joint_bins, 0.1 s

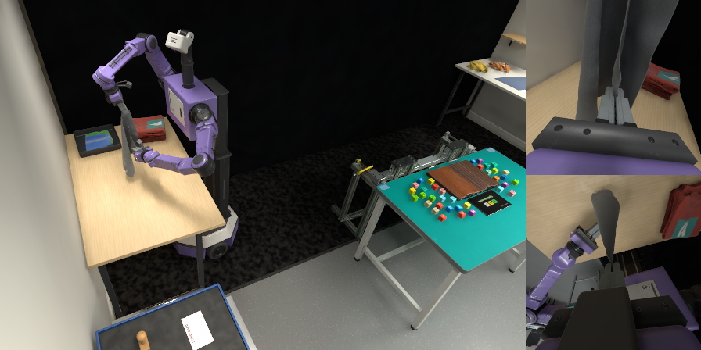R joints 161 -6 32 86 42 -107 78, 401 -8 1235, -31 6 -95, -21 -98 0, 2. L joints 70 64 79 127 157 12 -102, 394 14 999, 19 -94 -28, -98 -20 0, 6. Torso joints 810. Base. Camera 761 1651 2219, -47 -60 -65, -83 56 8

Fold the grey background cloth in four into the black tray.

128 128 128 128 128 128 128 0 128 128 128 128 128 128 128 0 128 128 128 128
